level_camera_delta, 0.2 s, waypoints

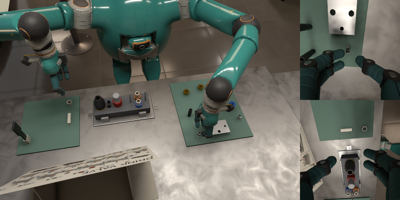R -292 615 493, 1 100 0, -14 0 99, 48, tips 0 -33 146, 12 32 146, -12 32 147. L 196 753 398, 0 100 1, 17 1 -99, 19, tips 0 19 146, 12 -17 146, -12 -17 146. Base. Camera 821, 1 82 57, 100 -1 0

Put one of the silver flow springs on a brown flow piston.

R500500500500500500501t500500500i500499500m500500500 L500514500500500500501t500500500i500500500m500500500 B500500500
